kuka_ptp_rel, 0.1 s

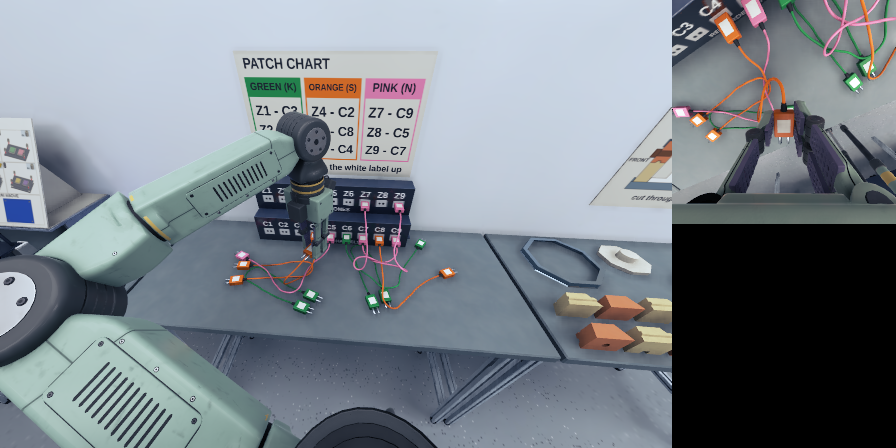R joints -89 106 68 113 65 102 -16, 582 189 996, 0 0 -100, -26 -96 1, 24. Torso joints 618. Base. Camera 238 26 1359, 75 23 -62, 30 -95 0

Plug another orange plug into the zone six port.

PTP_REL {A1 1.22, A2 -0.08, A3 -0.12, A4 -1.55, A5 0.23, A6 0.72, A7 9.82}
GRIP(0.0)
